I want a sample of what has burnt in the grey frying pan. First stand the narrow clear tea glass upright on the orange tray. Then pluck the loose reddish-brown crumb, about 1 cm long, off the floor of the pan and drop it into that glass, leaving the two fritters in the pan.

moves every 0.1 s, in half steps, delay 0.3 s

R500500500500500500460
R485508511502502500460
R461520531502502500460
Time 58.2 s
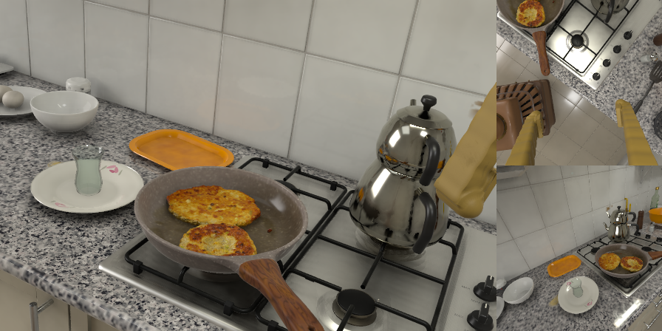C527 R565555348500600500595500531140

R440530547504504500500
R425538556506506503460
R419540559508506503463
R417540561508506503500
R417540561510506503500
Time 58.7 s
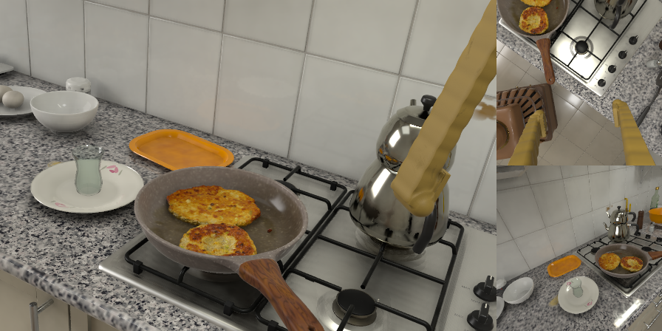C527 R553561357500600502596499528120

R418540563510506503500
R418540563510506503500
R418538565508506503500
R418536567508504503500
R420536567510504503500
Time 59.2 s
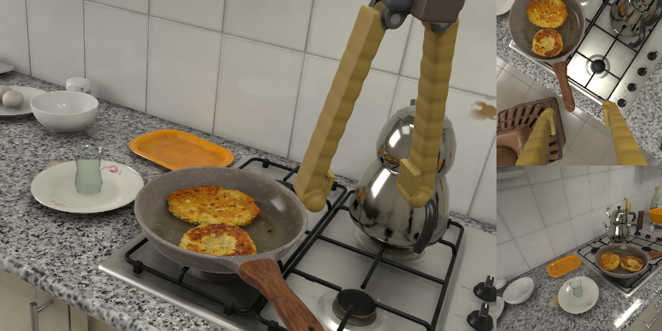C527 R531573374500600508598498522092

R422534570510506503500
R420534569510506505500
R422532572510506505500
R423530574510506505500
R423530574510506503500
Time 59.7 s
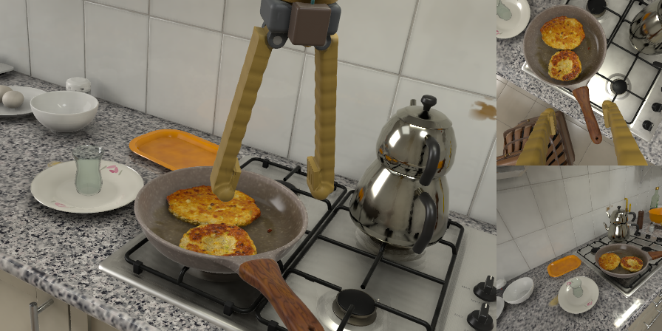C527 R507583395500599514599497516092

R423528574510506503500
R423524576510506505500
R425522578510504505500
R427522580510504503500
R427520582510506503500
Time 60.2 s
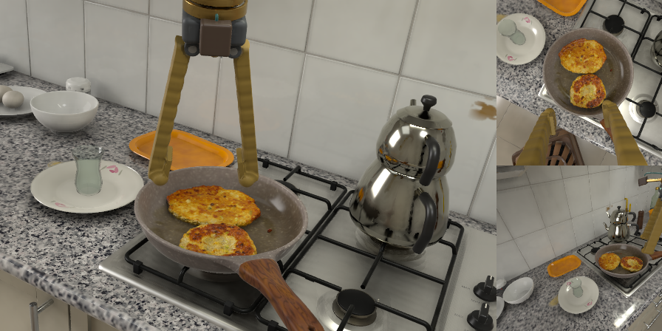C527 R486591415501598520599497510092

R427518582508506505500
R427518584508506505500
R427518584510504503500
R427518584510504503500
R427518584510506505500
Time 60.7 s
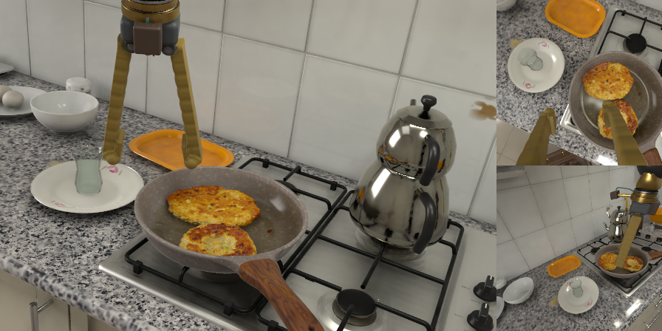C527 R468596435501597524600498505092

R429518584510506505500
R429516580508504503500
R431516578508504503500
R440514569508504503500
R453510554508504503500
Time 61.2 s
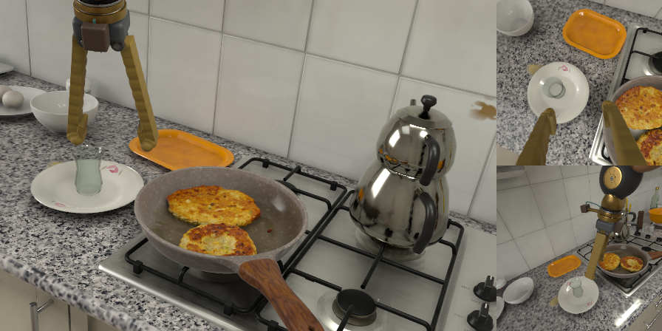C527 R447602460502595530600498499092

R471506534
R489502515
R498500504
hold
hold
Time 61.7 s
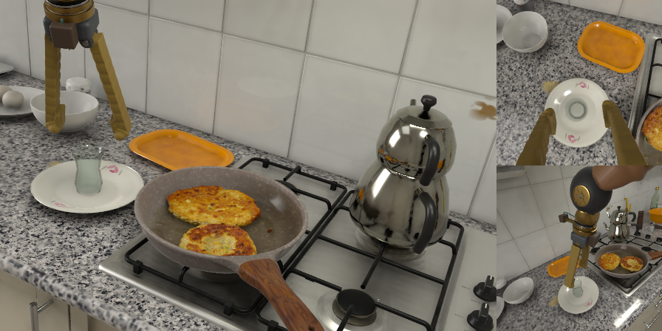C527 R438604470502594533600499497092

R500516502
R497546506
R495568510
R495574510
R497568508
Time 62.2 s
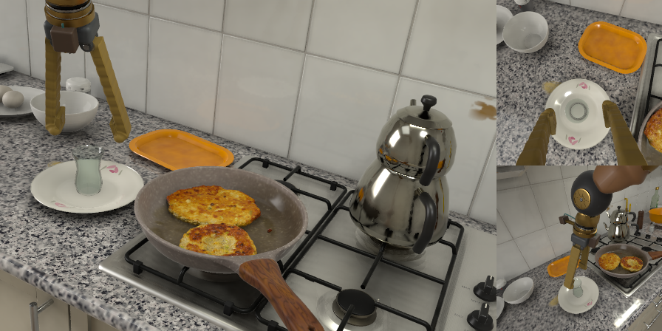C527 R438611471501594534600500497092

R497554508
R498538504
R498528502
R500516502
R500506502
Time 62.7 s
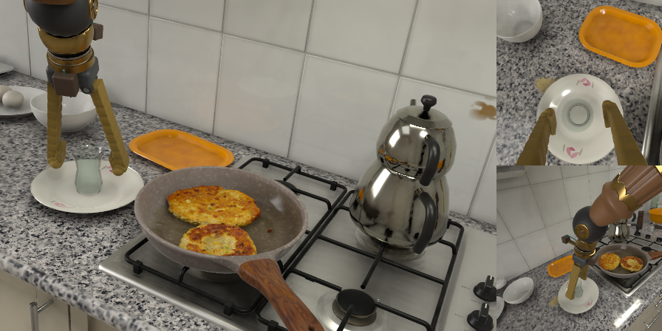C527 R437626473501594534600500497092

R500500500
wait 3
R500500500500500500460
R500500500500500500460
R500498500500500500460
R500498500
R500500500500500500462
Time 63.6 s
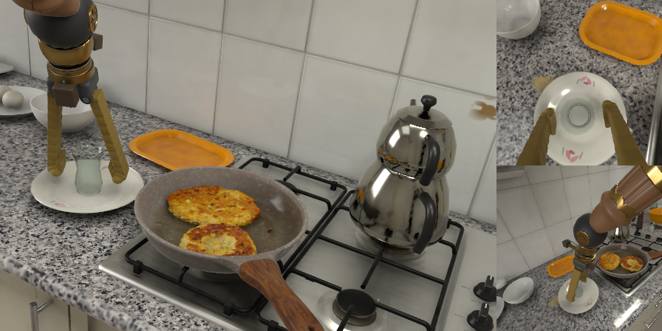C527 R437627473501594534600500497091

hold
hold
hold
hold
hold
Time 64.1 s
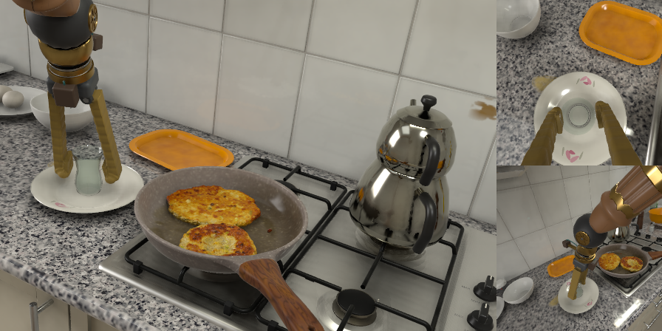C527 R437627473501594534600500497057

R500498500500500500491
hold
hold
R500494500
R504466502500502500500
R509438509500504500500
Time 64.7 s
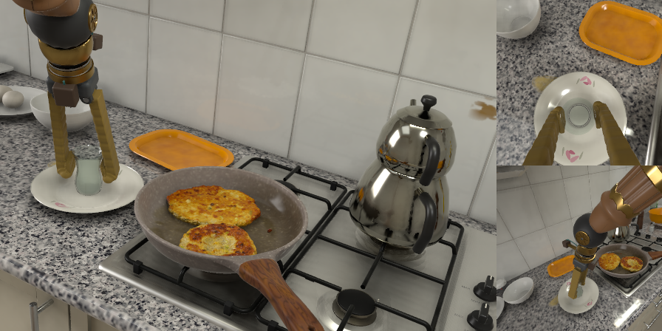C527 R437627473501594534600500497056

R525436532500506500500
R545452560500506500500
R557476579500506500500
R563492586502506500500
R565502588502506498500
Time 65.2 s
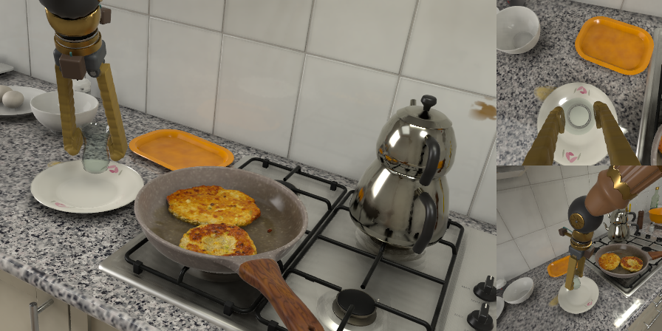C527 R444614482502594533600500493058

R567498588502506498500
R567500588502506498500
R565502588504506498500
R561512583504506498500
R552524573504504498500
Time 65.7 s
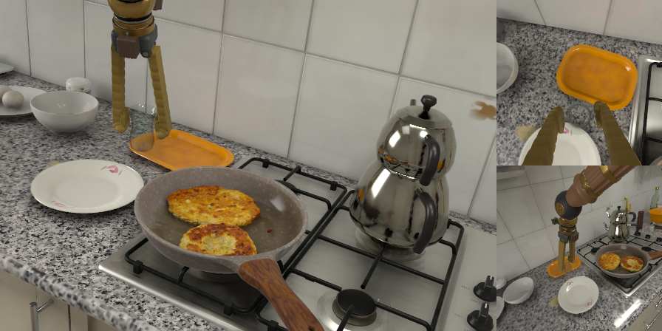C527 R460614504503595532599501488059

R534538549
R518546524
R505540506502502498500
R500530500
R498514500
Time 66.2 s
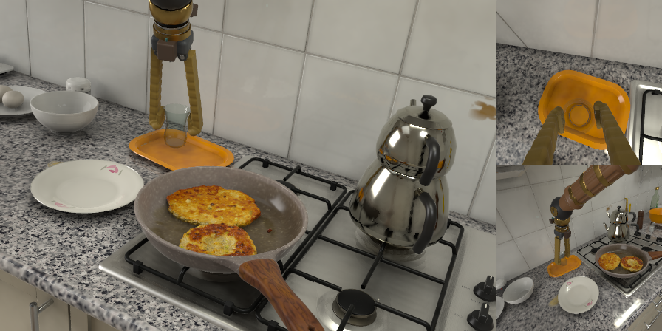C527 R472623520505594533599500485058

R500504498
hold
hold
R500500500
R500504500
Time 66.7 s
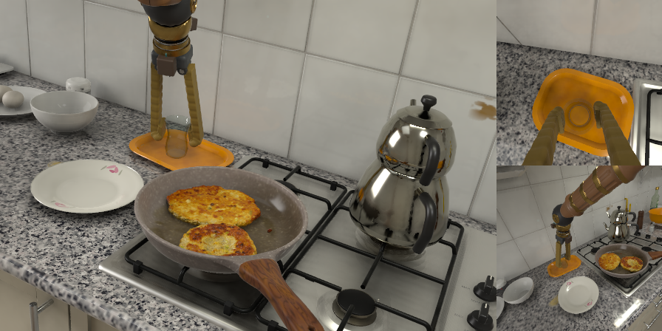C527 R472626520506594533599500484058

R500508500
R500510500
R500512498
R500498500
R500498500
hold
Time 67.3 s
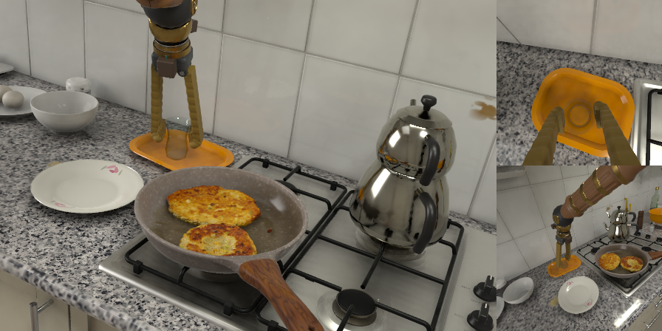C527 R472627520506594533599500484058

hold
hold
hold
R500498500500500500530
hold
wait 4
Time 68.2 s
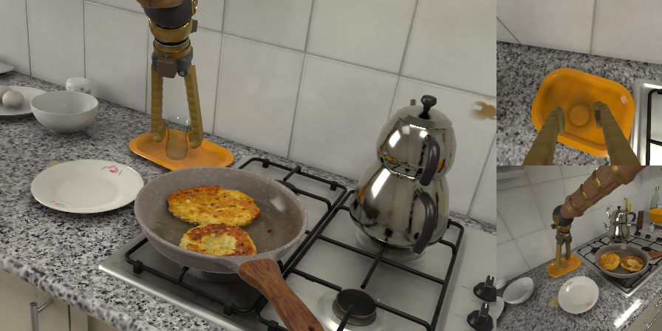C527 R472627520506594533599500484058

hold
hold
hold
hold
hold
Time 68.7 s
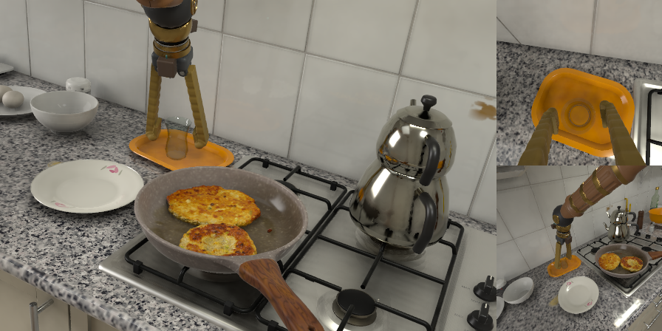C527 R472627520506594533599500484088

hold
R499464492
R499428484
R508408475
R519418462498498500500
R535436441494498501500
R551464422488498501500
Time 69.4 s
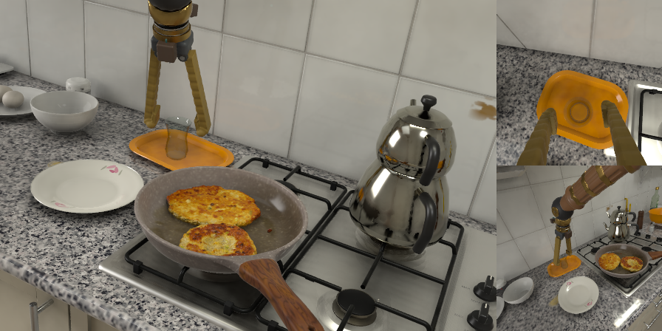C527 R473615517506594533599500484088

R561482415488496501500
R563490415488496501500
R564494413486496501500
R564490413486496499500
R566490413486498499500
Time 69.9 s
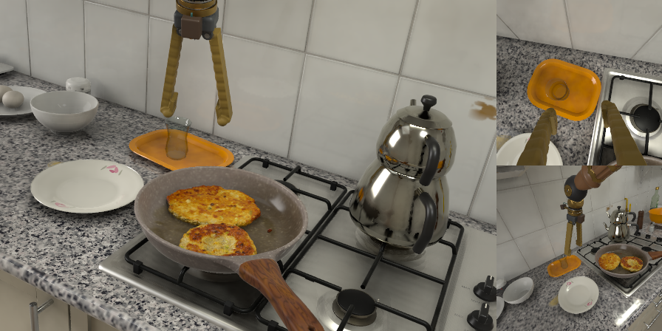C527 R487605497504596527599500487088

R564492413486498499500
R564492413488496499500
R564492413488496499500
R564494413486496499500
R564500413486498499500
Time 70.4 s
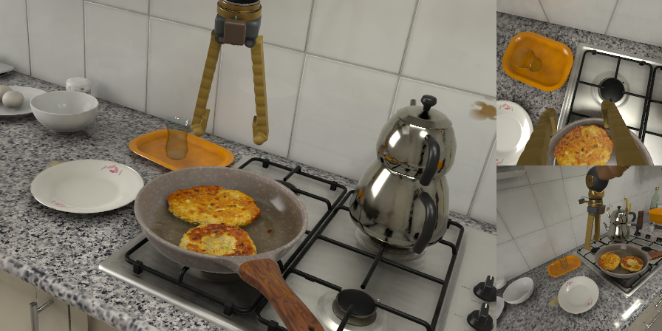C527 R504602473502598517600499491088

R563508415486498499500
R561514417486496499500
R557524425486496499500
R550528432488498499500
R538528449490498499500
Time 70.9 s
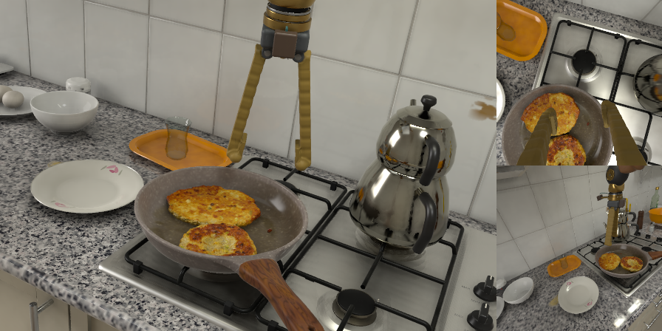C527 R522604447501600507600499495088

R527522464492498499500
R514512481
hold
hold
hold
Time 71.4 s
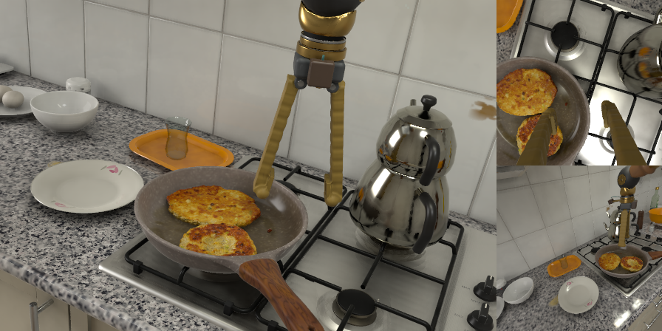C527 R530609437501600501600499497088

R498528504498500498487
R493554507498500496500
R494560505
R496548502
R500538500502500500500
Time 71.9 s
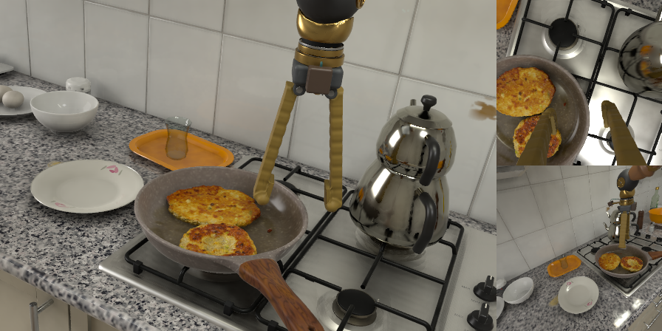C527 R529615438503600499600497496087

R500528500
hold
R500502500
hold
hold
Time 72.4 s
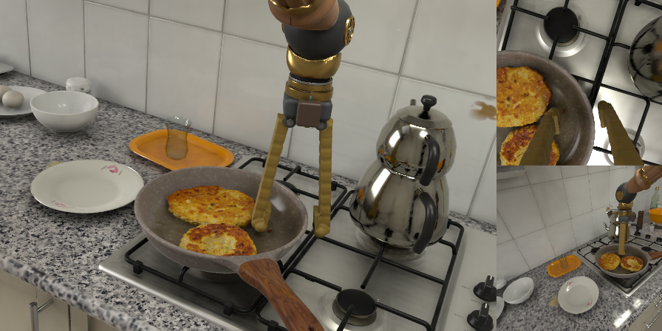C527 R529625438503600500600497496075

R500500500
R500504500
R500506500
R500508500
R500508500
R500508500
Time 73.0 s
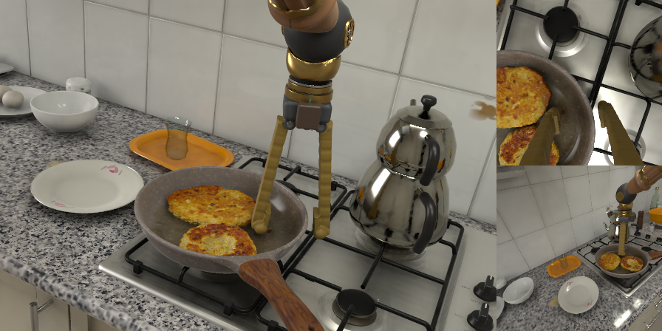C527 R529625438503600500600497496075

R498508500
R500500500
hold
hold
hold
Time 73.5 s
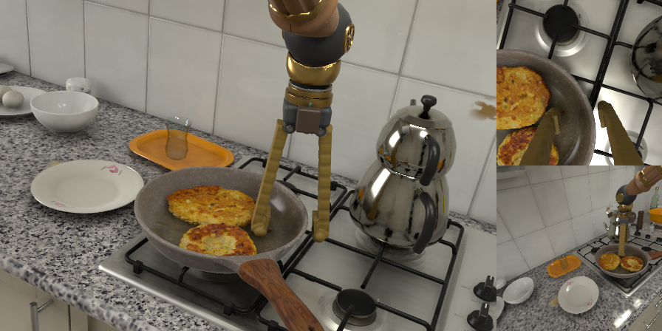C527 R529626438503600500600497497075

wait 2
R506500499
R512498495
R516498495
R518498496
R518500496498500498500
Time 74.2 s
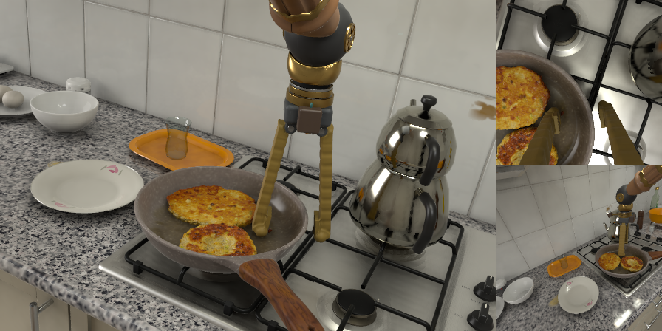C527 R530626437503600500600497496075

R518498496
R516498495
R515500493
hold
hold
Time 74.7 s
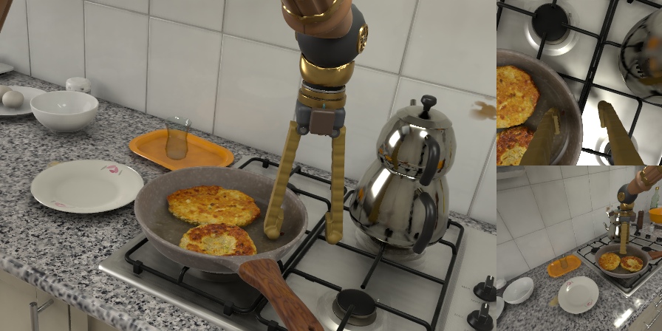C527 R535626436504600500600496497075

hold
R502498500
R504498500
hold
R502500498
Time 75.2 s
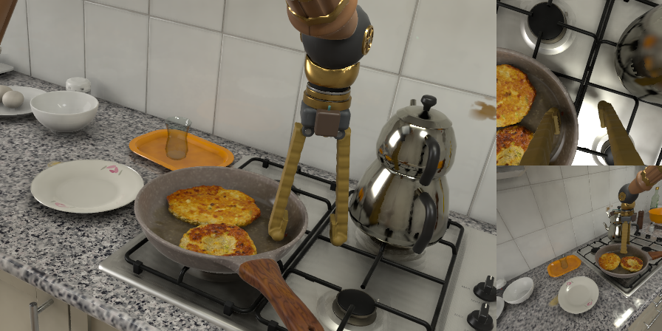C527 R536626436504600499600496497075

hold
hold
hold
R498500500500500502481
R492500501501500506500
R488502501501500510500
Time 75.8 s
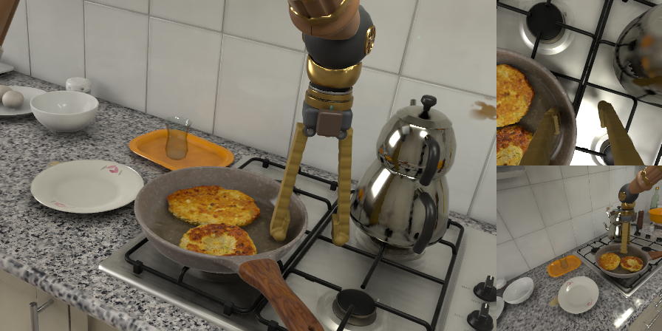C527 R537626436504600499600496497075

R488502501501500510500
R490504501501502514500
R494506499500500522500
R496510500499500530500
R498510500499500532500
